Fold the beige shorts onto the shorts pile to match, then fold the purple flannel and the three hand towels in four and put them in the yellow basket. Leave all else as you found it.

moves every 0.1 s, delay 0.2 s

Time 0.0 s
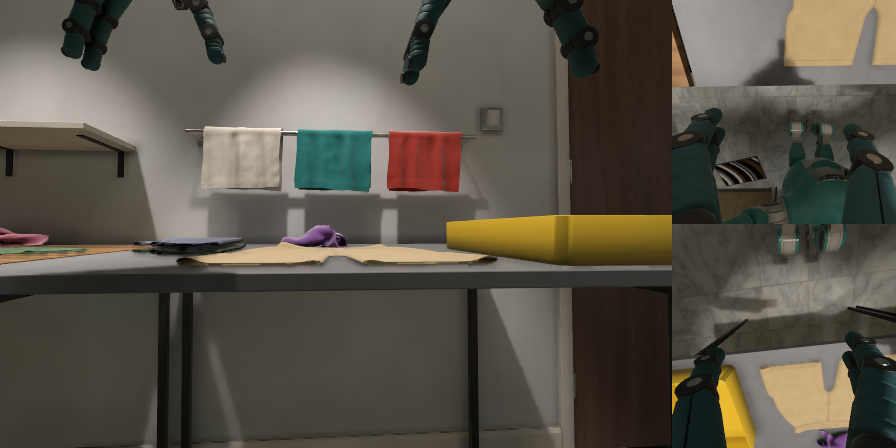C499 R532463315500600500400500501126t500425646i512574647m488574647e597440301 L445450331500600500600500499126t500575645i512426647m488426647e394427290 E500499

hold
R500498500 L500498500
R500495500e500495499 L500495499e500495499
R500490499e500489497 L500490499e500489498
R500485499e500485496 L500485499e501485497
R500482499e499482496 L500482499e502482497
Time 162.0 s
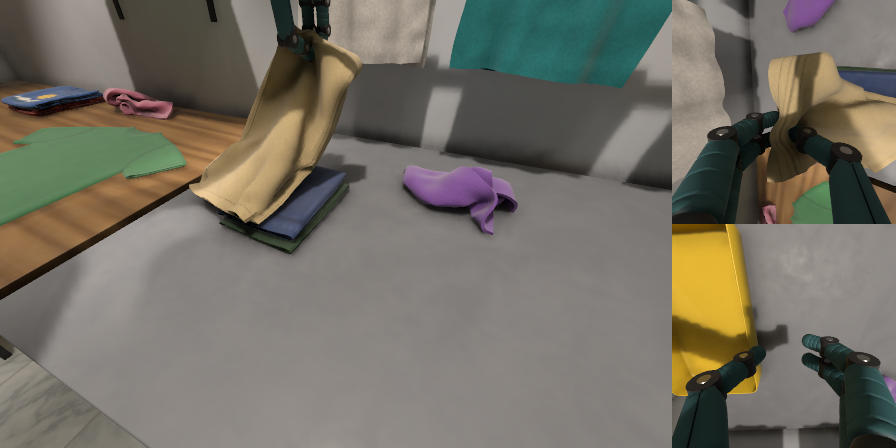C538 R583524273500600500410500543039t500471646i512527647m488527647e620453209 L488514372520588543462547420002t500509644i512489646m488491646e408465316 E525538

L500491493
L500493494
L500496496
L500498498
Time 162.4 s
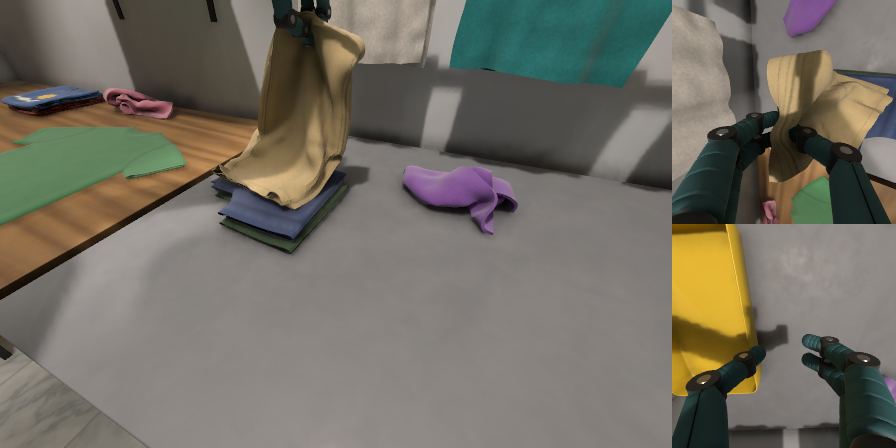C538 R583524273500600500410500543039t500471646i512527647m488527647e620454209 L488510368520588543462547420002t500509644i512489646m488491646e407462316 E525538

hold
hold
hold
hold
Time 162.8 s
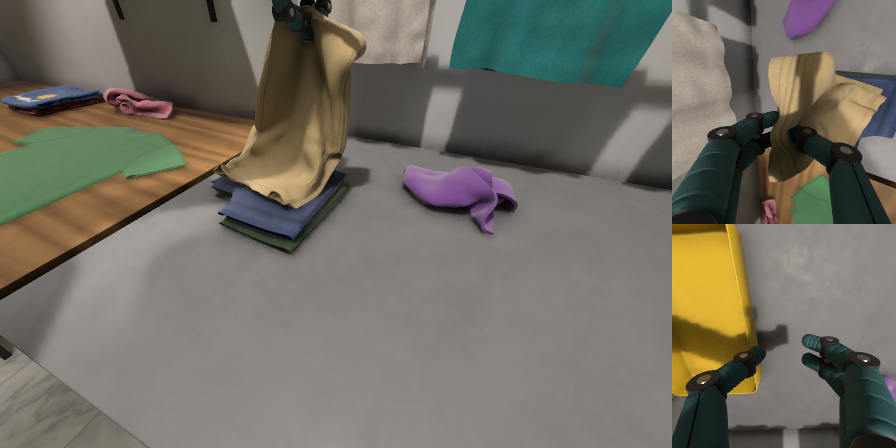C538 R583524273500600500410500543039t500471646i512527647m488527647e620453209 L488508367520588543462547420002t500509644i512489646m488491646e407462315 E525538

hold
L500501502
L499503504
L498505505501500500500
L498507507
L497508508501500499500
L497510509501500499500
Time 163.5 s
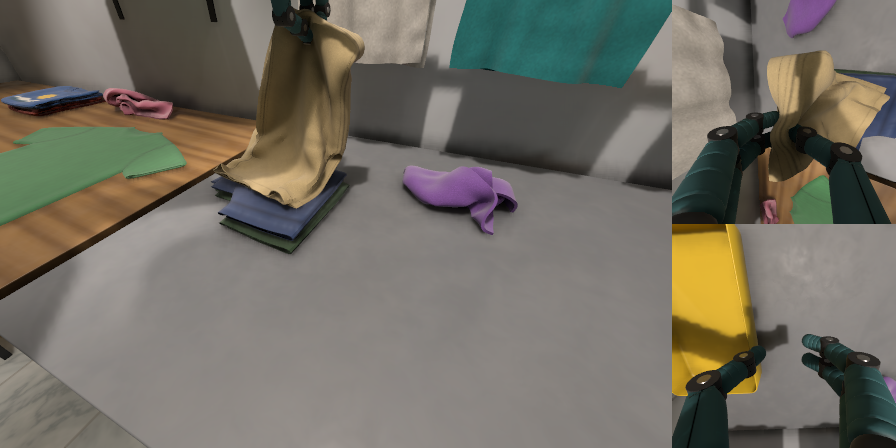C538 R583524273500600500410500543039t500471646i512527647m488527647e620453209 L488509368520588543462547420002t500509644i512489646m488491646e407462315 E525538

L496510509
L497511509501500500500
L497511509
L497511507501500499500
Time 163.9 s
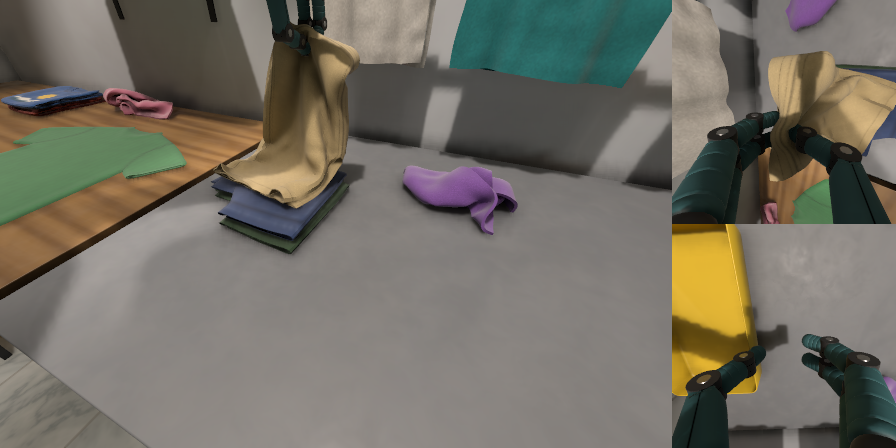C538 R583524273500600500410500543039t500471646i512527647m488527647e620453209 L487513372521587544463549421002t500509644i512489646m488491646e406464315 E525538

L496511507502500499500
L495511508502500499500
L495511508502500499500
L495512507
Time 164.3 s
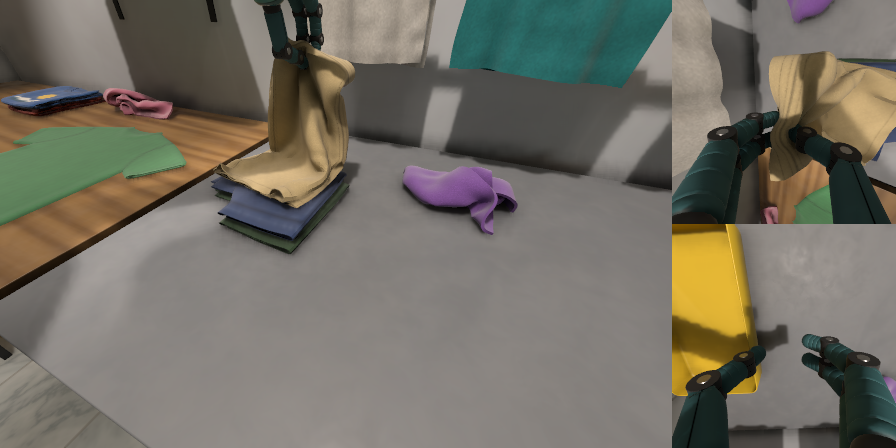C538 R583524273500600500410500543039t500471646i512527647m488527647e620453209 L485519376521586546463550422002t500509643i512489646m488491646e406467315 E525538

L497512505502500499500
L499513503
L499513500502500499500
L499512498503500499500
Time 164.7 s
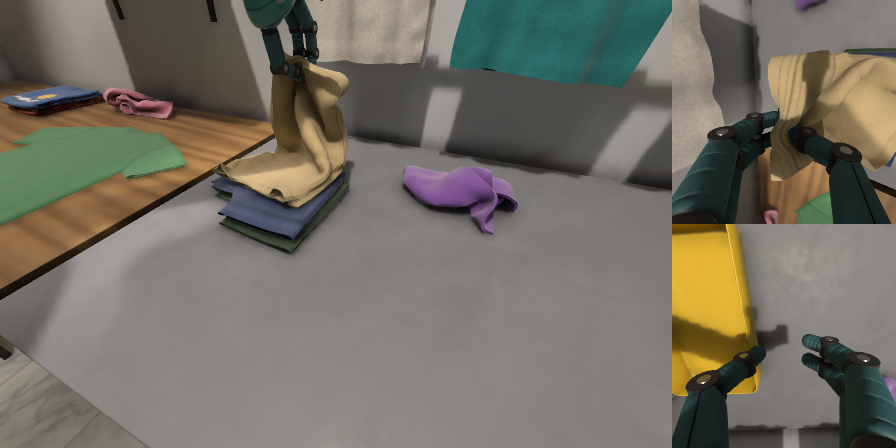C538 R583524273500600500410500543039t500471646i512527647m488527647e620453209 L483523379522585547464552423002t500509643i512489646m488491646e405470315 E525538

L498512497503500499500
L498510495502500499500
L497508496501500499500
L498506497
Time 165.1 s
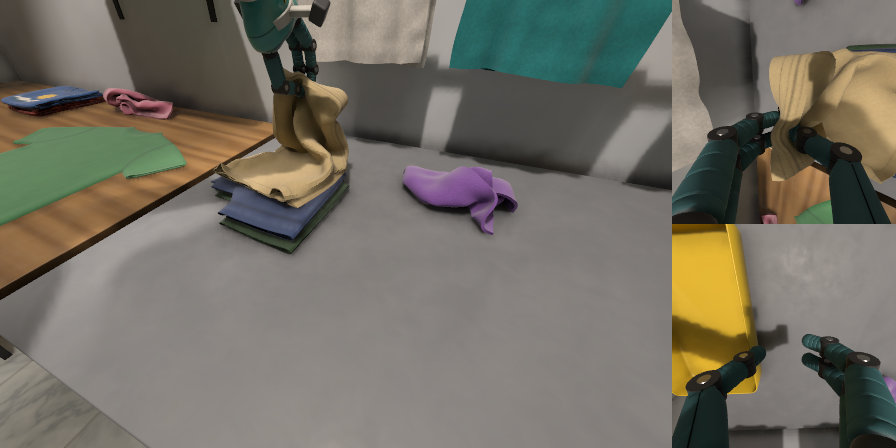C538 R583524273500600500410500543039t500471646i512527647m488527647e620453209 L483530379524583551464556425002t500509643i512489646m488491646e403472314 E525538

L499503498501500500500
hold
hold
hold
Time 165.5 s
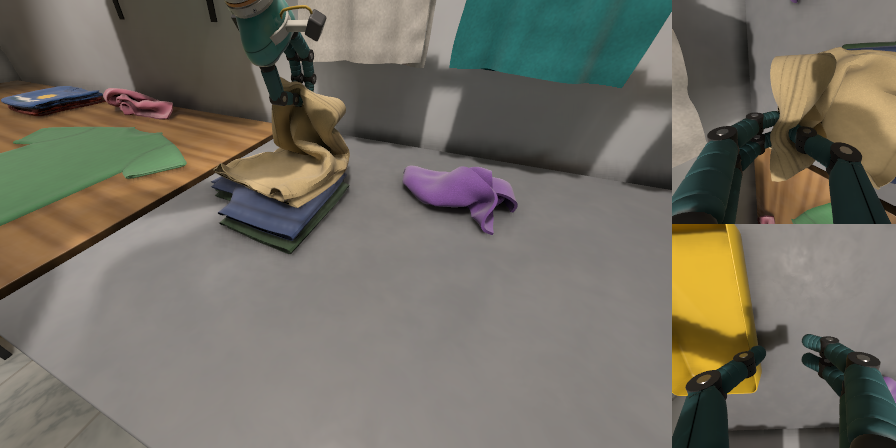C538 R583524273500600500410500543039t500471646i512527647m488527647e620453209 L482532377524582552465557426002t500509643i512489646m488491646e402474313 E525538

L501496499499500500500
L502491498
L503486496498500501500
L504483494
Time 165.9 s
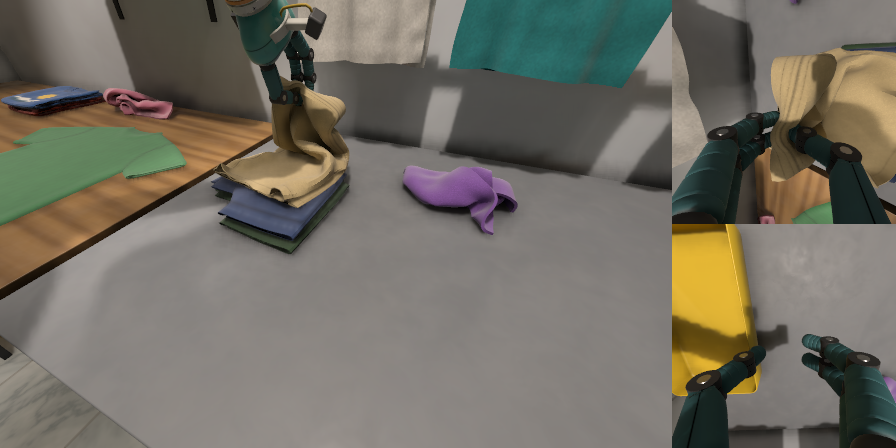C538 R583524272500600500410500543039t500471646i512527647m488527647e620454209 L482531377524582551465557426002t500509643i512489646m488491646e402473313 E525538

L505480493497500501500
L504478492496500501500
L503476491497500502500
L503477490497500502500
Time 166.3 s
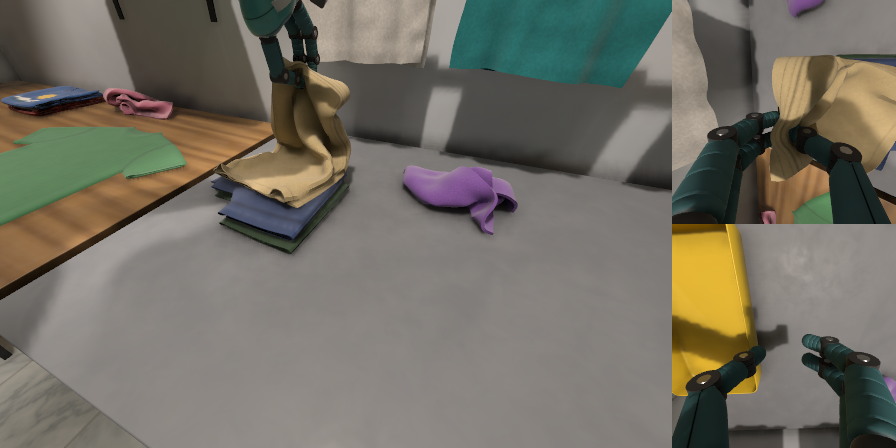C538 R583524273500600500410500543039t500471646i512527647m488527647e620453209 L484523374523584548464554424002t500509643i512489646m488491646e403470314 E525538

L502478489497500501500
L500478490497500501500
L499478490496500502500
L498478490
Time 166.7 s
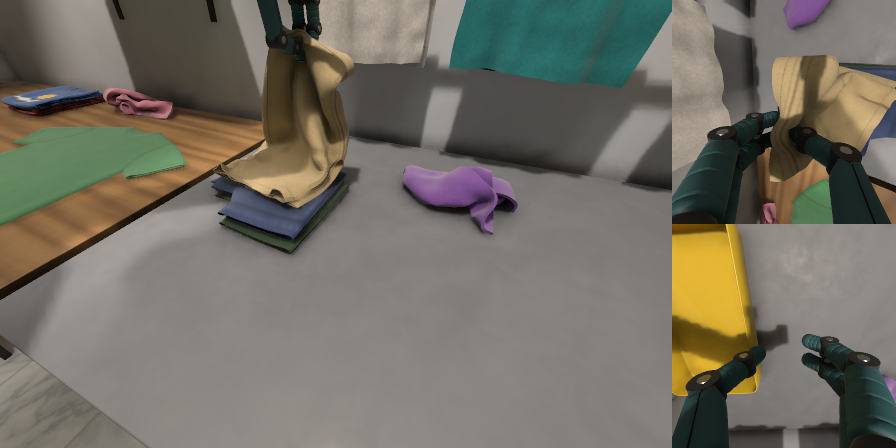C538 R583524273500600500410500543039t500471646i512527647m488527647e620453209 L485513369521587544463549421002t500509643i512489646m488491646e403465314 E525538

L497477490497500501500
L496477489497500501500
L496475488498500501500
L495475487498500501500
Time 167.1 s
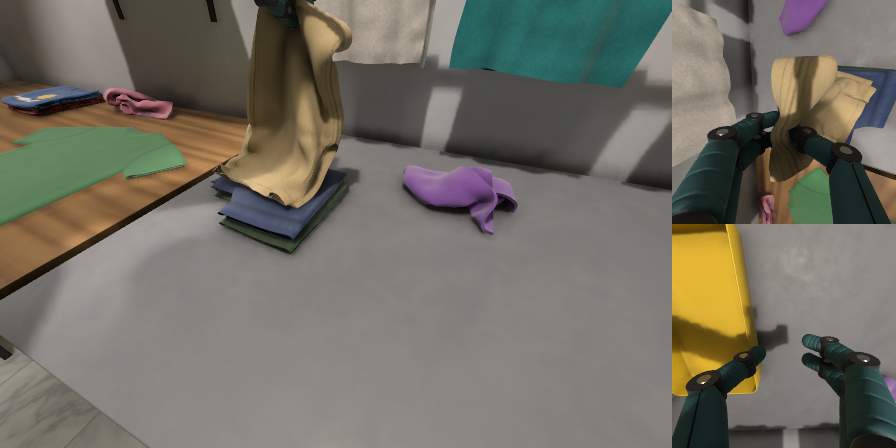C538 R582524273500600500410500543039t500471646i512527647m488527647e620453209 L484503365520589540462545419002t500509643i512489646m488491646e403460314 E525538

L494476486497500501500
L493478486497500501500
L493481485498500501500
L493484484498500502500
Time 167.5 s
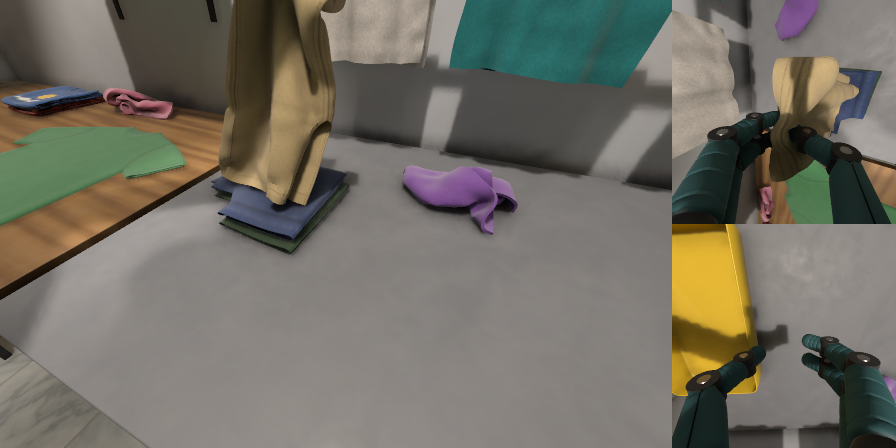C538 R583524273500600500410500543039t500471646i512527647m488527647e620453209 L481493359519591537461541418002t500509644i512489646m488491646e402455312 E525538

L493487484497500502500
L492491484497500501500e492491494
L491495482
L490497480499500501500
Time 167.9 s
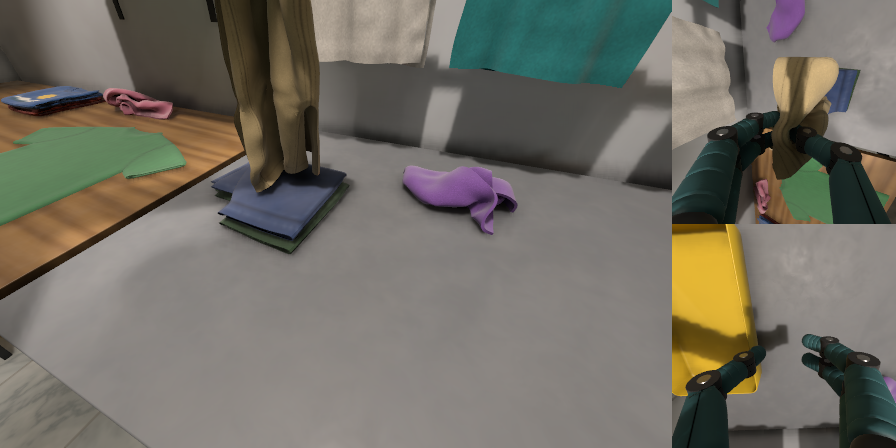C538 R583524273500600500410500543039t500471646i512527647m488527647e620453209 L478486352517593534460538416002t500509644i512489646m488491646e399451311 E525538

L489498479498500501500
L489499478
L489500478
L488500477498500501500
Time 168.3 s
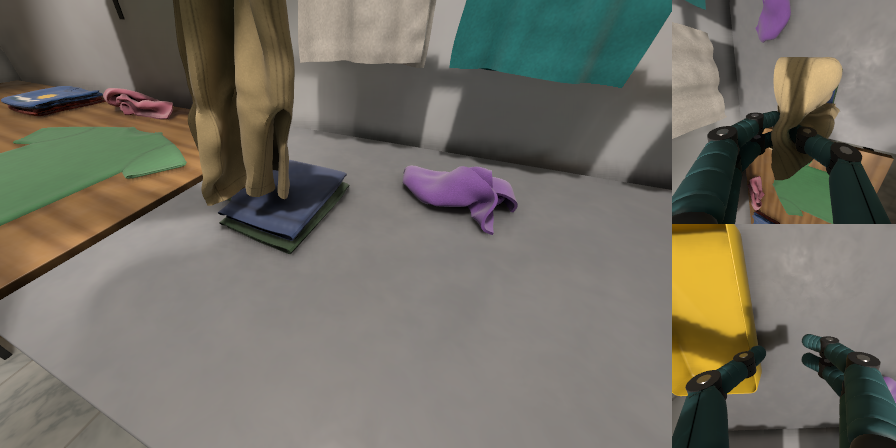C538 R583524273500600500410500543039t500471646i512527647m488527647e620453209 L473485343516593532460536416002t500509644i512489646m488491646e394448307 E525538

L488499477
L488501477
L488505477
L489509476
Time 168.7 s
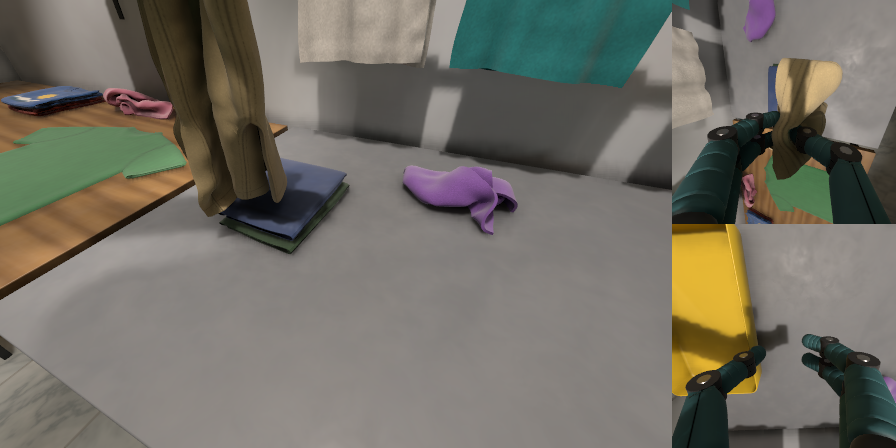C538 R583524273500600500410500543039t500471646i512527647m488527647e620453209 L468485333515594531460535415002t500509644i512489646m488491646e388446302 E525538

L490513478499500500500
L491515483
L495516491
L499516498
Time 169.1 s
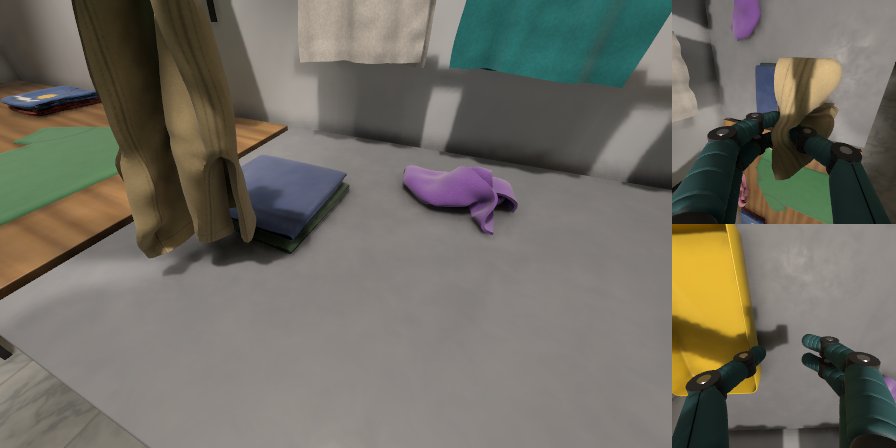C538 R583524273500600500410500543039t500471646i512527647m488527647e620453209 L463490323515594531460534415002t500509644i512489646m488491646e382445297 E525538

L502519503
L504521507
L505522510
L505523512e505507507
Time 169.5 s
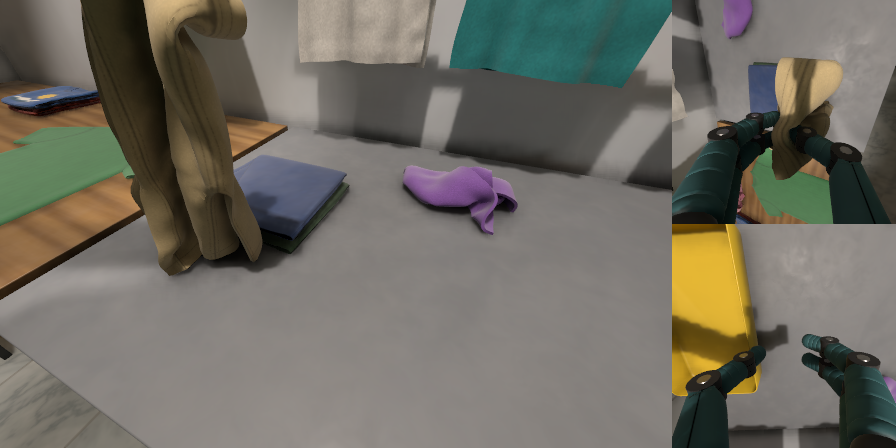C538 R583524273500600500410500543039t500471646i512527647m488527647e620453209 L463498322515594530460534415002t500509644i512489646m488491646e380447295 E525538

L506523513
L507521514
L507519515
L506517515
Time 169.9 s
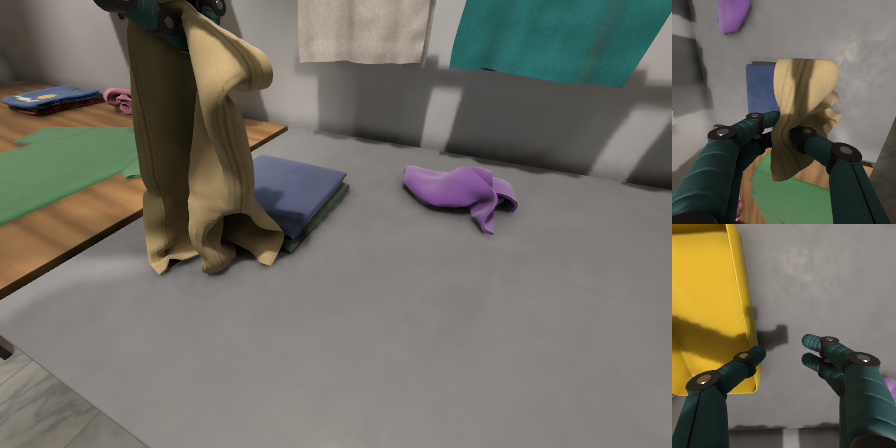C538 R582524273500600500410500543039t500471646i512527647m488527647e620453209 L466508328515594530460534415002t500509644i512489646m488491646e382451299 E525538

L506516515501500500500
L508516517502500499500
L509516519
L509515519
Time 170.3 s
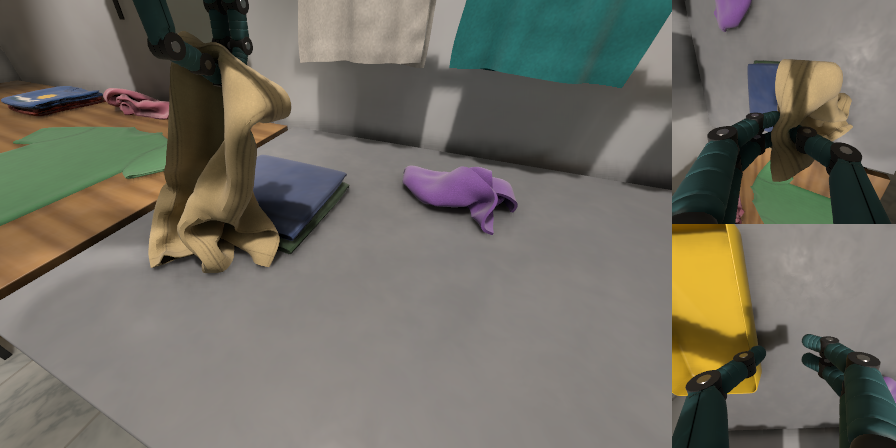C538 R582524273500600500410500543039t500471646i512527647m488527647e620453209 L468516335515594531460534415002t500509644i512489646m488491646e386456303 E525538

L509513520501500500500
L509511521
L509509520501500499500
L509507520502500499500
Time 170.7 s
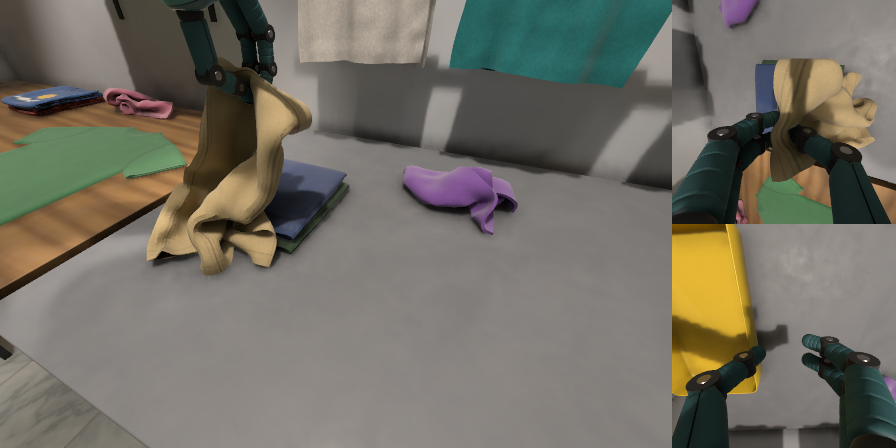C538 R582524273500600500410500543039t500471646i512527647m488527647e620453209 L472522343515594532460535415002t500509644i512489646m488491646e390461307 E525538

L509505520
L509503521502500499500
L509502521502500499500
L510502520502500499500
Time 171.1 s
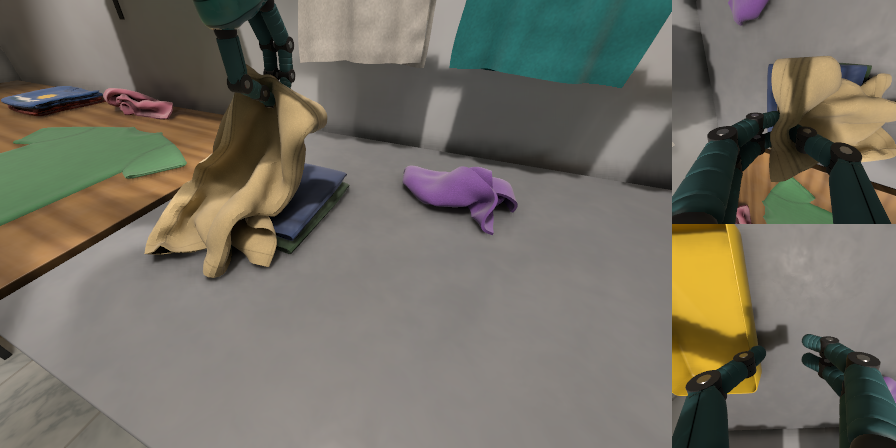C538 R583524273500600500410500543039t500471646i512527647m488527647e620453209 L477525353516593533460537416002t500509644i512489646m488491646e396465310 E525538

L510501521502500499500
L510501522502500499500
L510501521503500499500
L510502521
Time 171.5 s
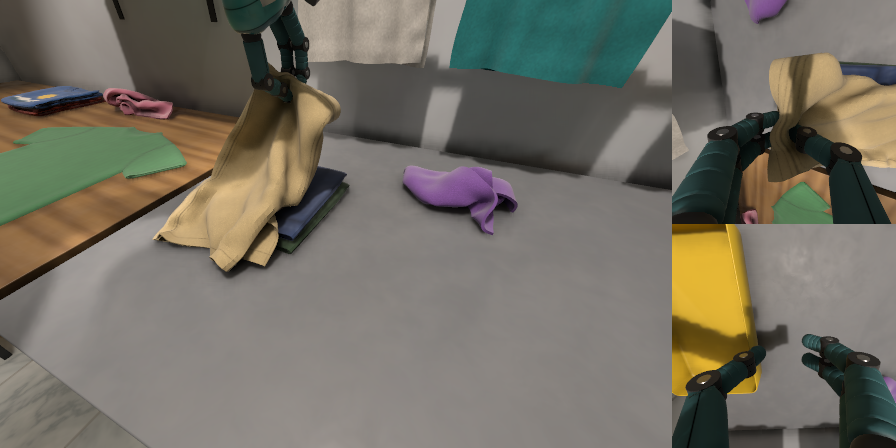C538 R583524273500600500410500543039t500471646i512527647m488527647e620453209 L481526362518592536461540417002t500509644i512489646m488491646e401468313 E525538

L510502522502500499500
L510501522502500499500
L510501523502500499500
L510501523502500499500
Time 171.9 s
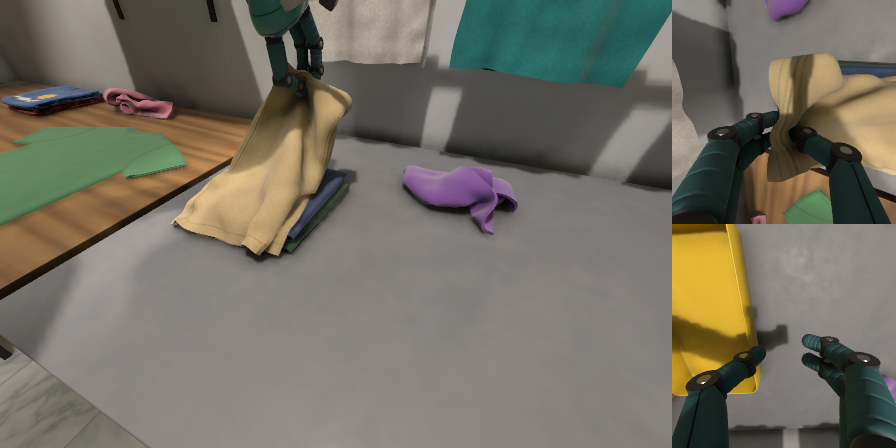C538 R583524273500600500410500543039t500471646i512527647m488527647e620453209 L486527372519590538461543418002t500509644i512489646m488491646e407470316 E525538

L510500520502500499500
L509499518502500499500
L506500514502500499500
L504500509
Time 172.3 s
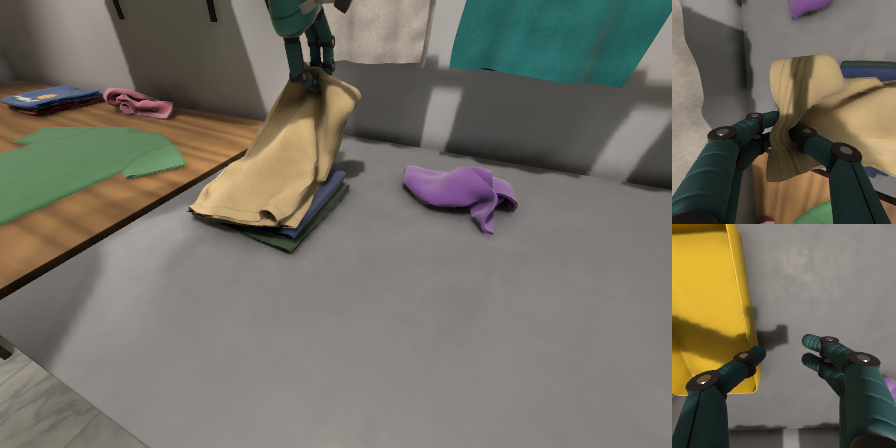C538 R583524273500600500410500543039t500471646i512527647m488527647e620453209 L490527382520589540462545419002t500509644i512489646m488491646e414472318 E525538

hold
L501499501501500500500
hold
hold
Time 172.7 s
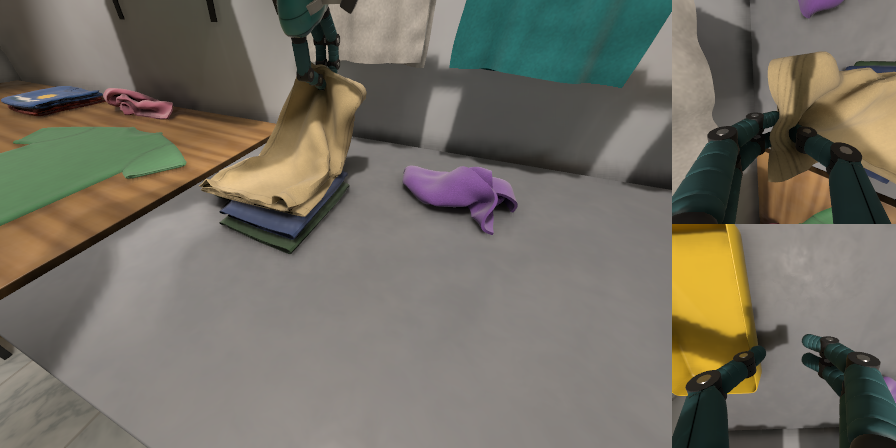C538 R582524273500600500410500543039t500471646i512527647m488527647e620453209 L492527385521589541462546420002t500509644i512489646m488491646e418472319 E525538

hold
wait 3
L501500503501500499500
L502499506503500499500
L501498503504500499500
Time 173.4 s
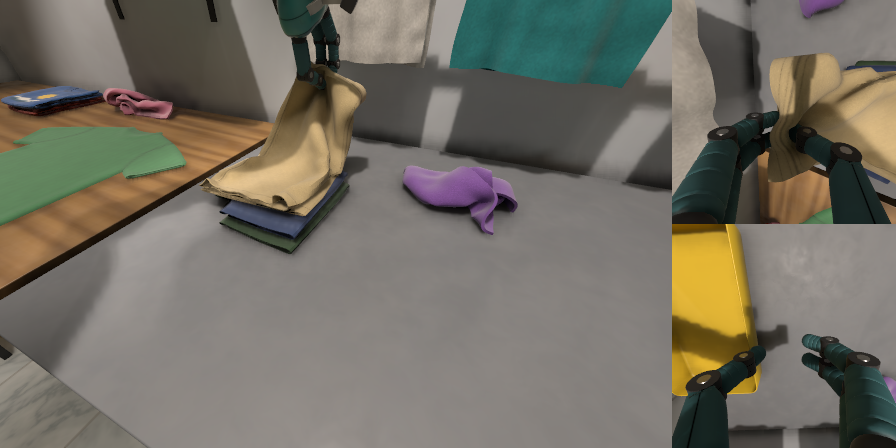C538 R583524273500600500410500543039t500471646i512527647m488527647e620453209 L492527385521588542462547420002t500509644i512489646m488491646e418472319 E525538

L499498499503500499500
L495499493503500499500
L493499487503500498500
L490499483503500498500
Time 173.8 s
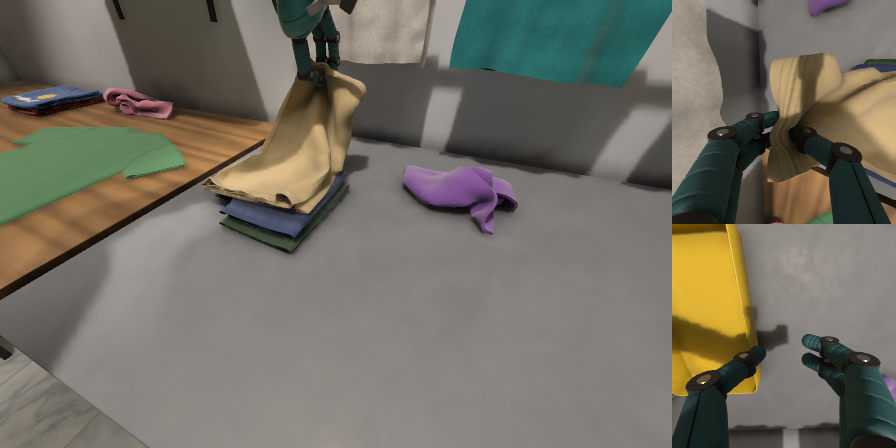C538 R583524273500600500410500543039t500471646i512527647m488527647e620453209 L492527386522586547463551423002t500509644i512489646m488491646e417473318 E525538

L489499481503500498500
L490500481503500499500
L491501482503500499500
L491503483502500499500
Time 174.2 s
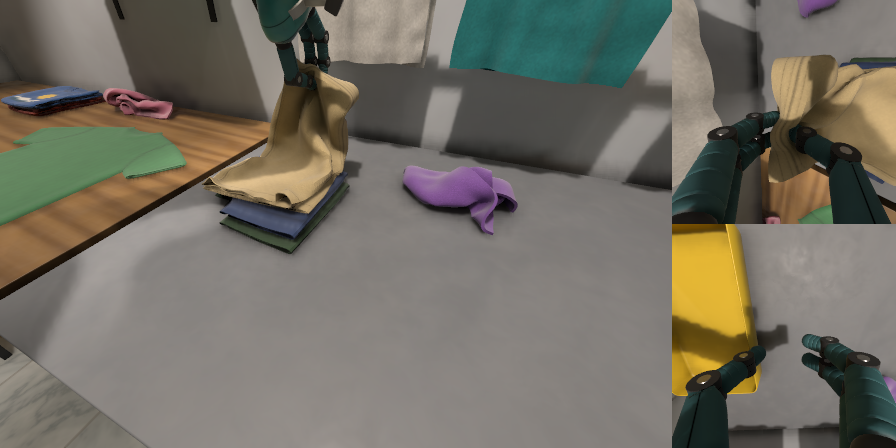C538 R583524273500600500410500543039t500471646i512527647m488527647e620453209 L488526380524583550465556425002t500509643i512489646m488491646e408472316 E525538

L492504485502500499500e486496494
L493506486502500499500
L493508486502500499500
L492510486503500498500
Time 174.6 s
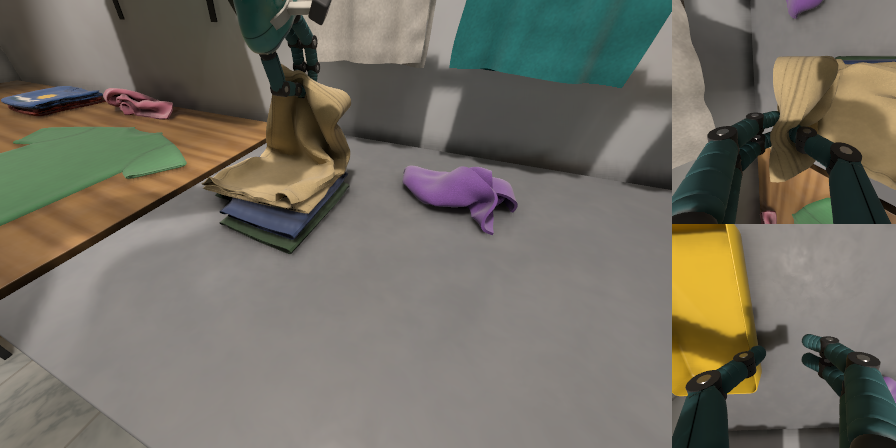C538 R583524273500600500410500543039t500471646i512527647m488527647e620453209 L484527372525580554465559427002t500509643i512489646m488491646e400471313 E525538

L493511486503500498500
L493511486502500499500
L494510486502500499500
L494510487502500499500
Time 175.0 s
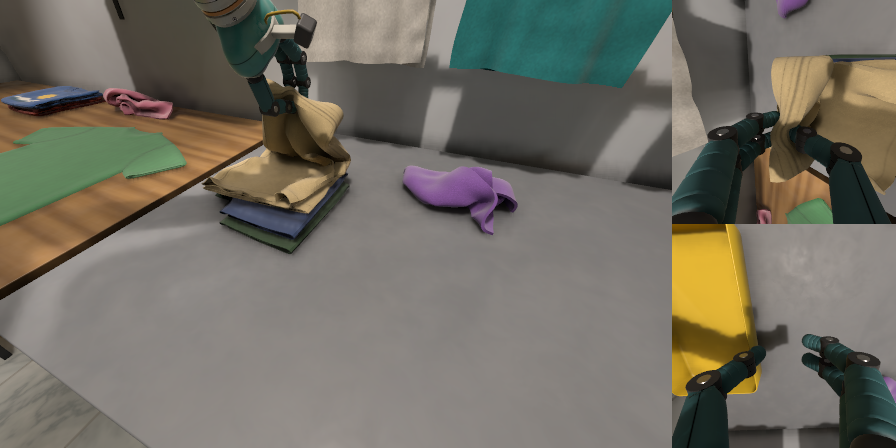C538 R583524273500600500410500543039t500471646i512527647m488527647e620453209 L481531366527577557467563430002t500509643i512489646m488491646e395472310 E525538

L494511487502500499500
L494512488502500499500
L494512488502500499500
L494512489503500499500
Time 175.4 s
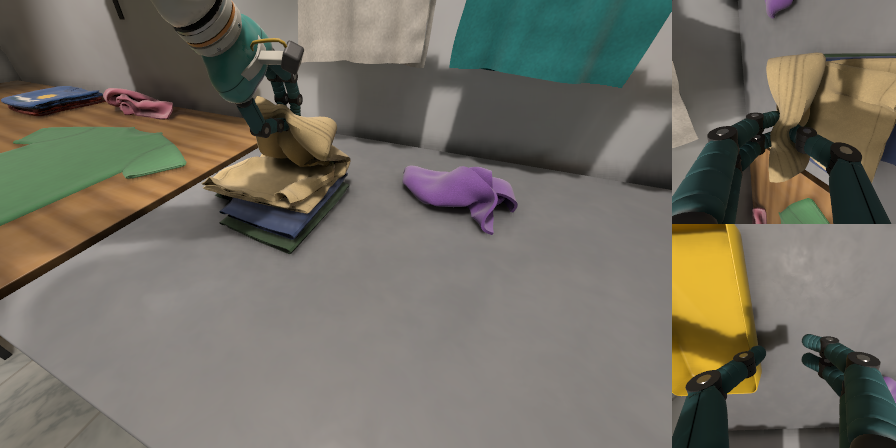C538 R583524273500600500410500543039t500471646i512527647m488527647e620453209 L478537359529575560468566432002t500509643i512489646m488491646e391474308 E525538

L494513489503500499500
L494513489502500499500
L495513489
L495514490502500499500
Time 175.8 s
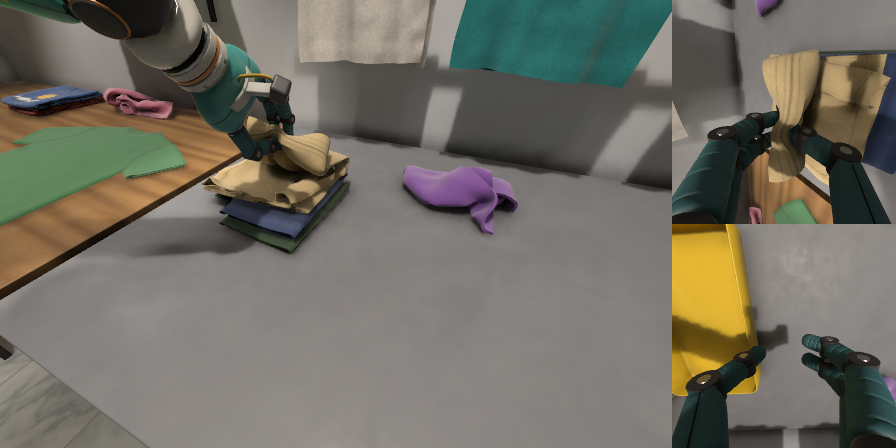C538 R583524273500600500410500543039t500471646i512527647m488527647e620453209 L475542354530572563469569435002t500509643i512489646m488491646e388478305 E525538

L496514490
L496513491501500500500
L496511493501500500500
L498508495
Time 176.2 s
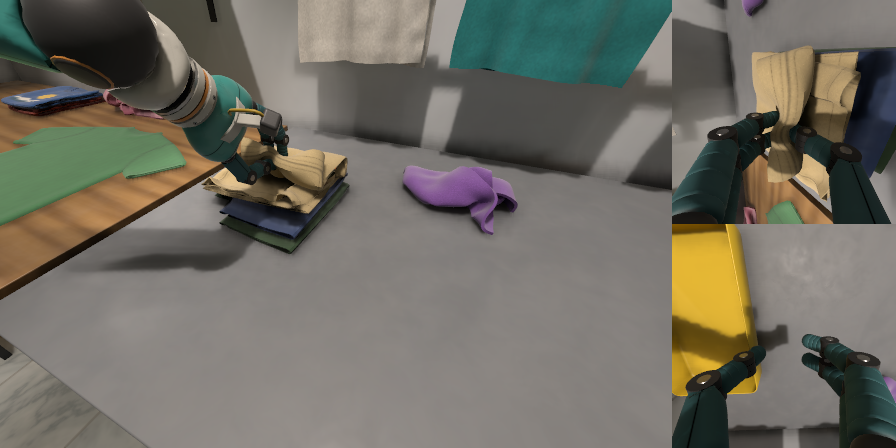C538 R583524273500600500410500543039t500471646i512527647m488527647e620453209 L473548350531570564470571436002t500509643i512489646m488491646e386481303 E525538

L499506496501500499500
hold
hold
hold
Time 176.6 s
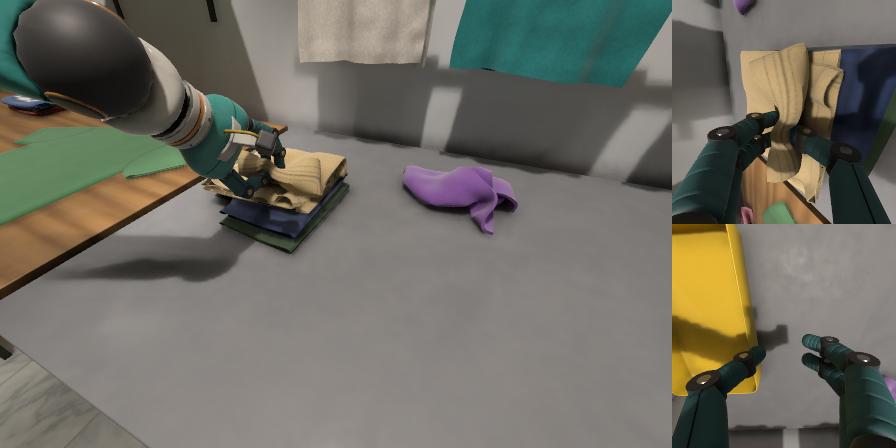C538 R583524273500600500410500543039t500471646i512527647m488527647e620453209 L472552348531569565471572437002t500509643i512489646m488491646e385484302 E525538

L500500500
L500500499498500501500t500490496
L499500498494500503500t500491496i500510496m500508497
L499500498491500505500t500492497i500509496m500507497
L500500498490500505500t500497499i500505498m500503499
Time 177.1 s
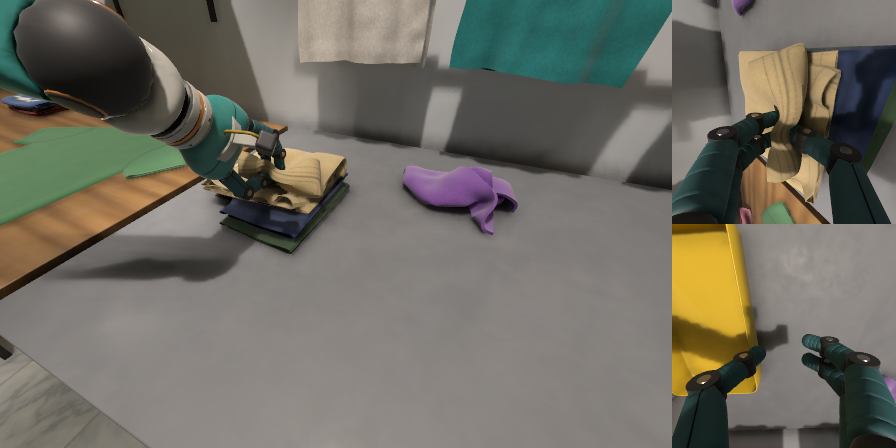C538 R583524273500600500410500543039t500471646i512527647m488527647e620453209 L472552348530571564470570436002t500509643i512489646m488491646e385484302 E525538

L499500498490500505500t500506501i500497499m500496500
L498500498490500505500t500508502i500495500m500494501
L499500497490500505500t500511501i500492500m500490500
L499500497490499505500t500509501i500492501
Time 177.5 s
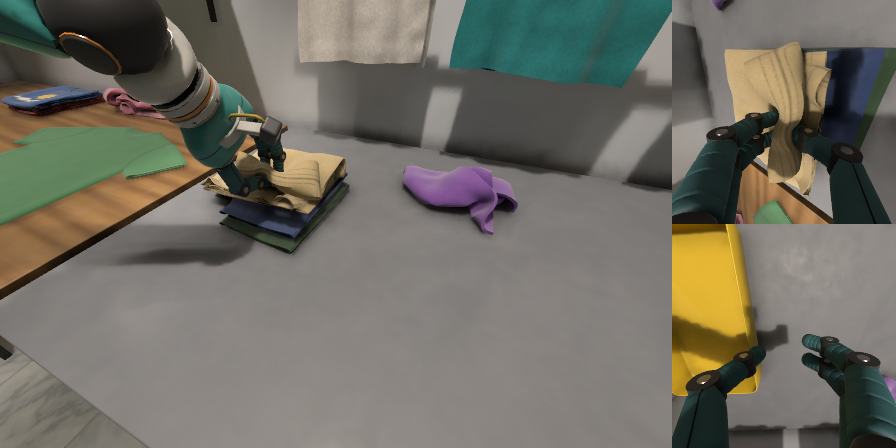C538 R583524273500600500410500543039t500471646i512527647m488527647e620453209 L472552347525580554465559427004t500510644i512488646m488490646e387480304 E525538

L499500498490499504500t500509500i500493500m500493500
L499500498490500504500t500504500i500496500
L499500497490500505500t500504500i500496500m500495501
L499500497490500505500m500496500
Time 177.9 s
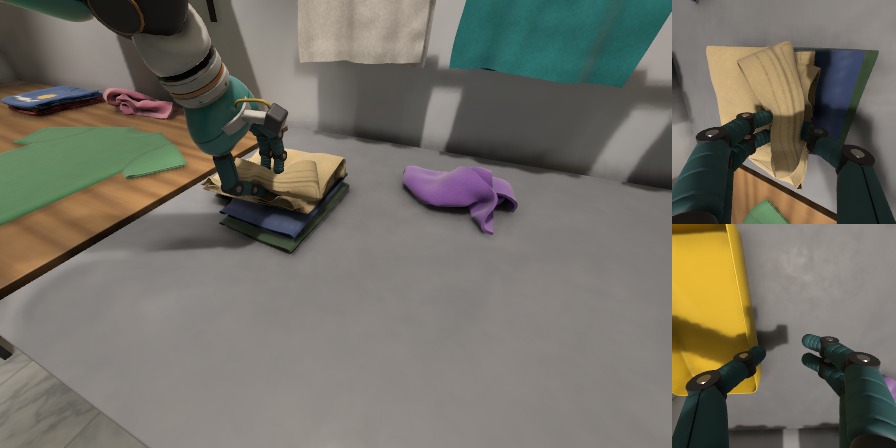C538 R582524273500600500410500543039t500471646i512527647m488527647e620453209 L471552345518590539462543418027t500523646i512479647m488480646e390477307 E525538

L499500497490500505500t500505500i500494500m500493500
L499500497490500504500m500495500
L498500496490500504500t500507500i500492500m500493500
L497501495490500505500t500506500i500493500m500494500
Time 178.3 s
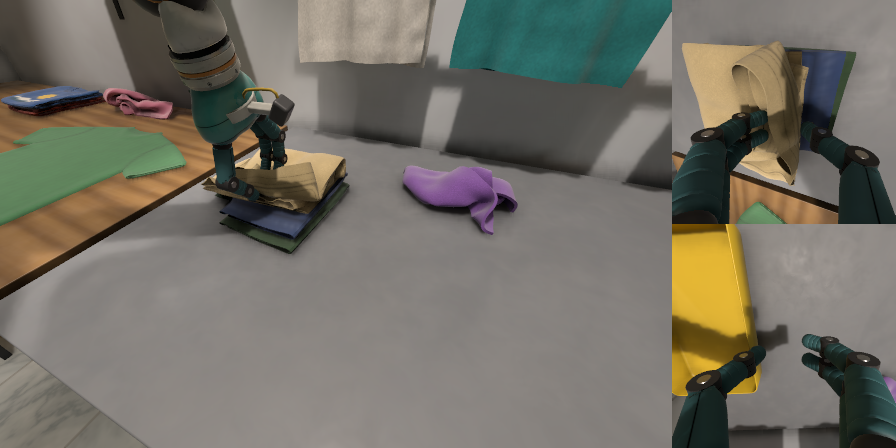C538 R582524273500600500410500543039t500471646i512527647m488527647e620453209 L470552343511596525459527413036t500527646i512475647m488474647e394476309 E525538

L498501496492500504500i500495500
hold
hold
hold
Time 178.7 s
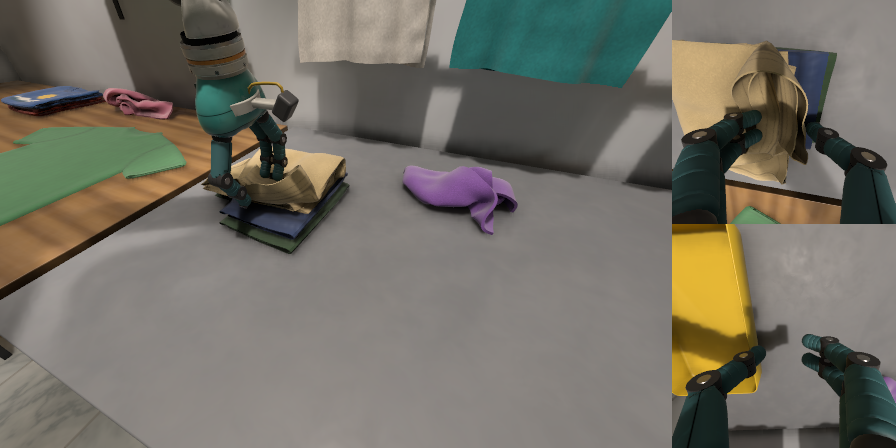C538 R582524273500600500410500543039t500471646i512527647m488527647e620453209 L469553341506599512458514410048t500533646i512468647m488468647e397475311 E525538

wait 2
L499500498
L497500496
L496501494499500501500
L495502491498500501500
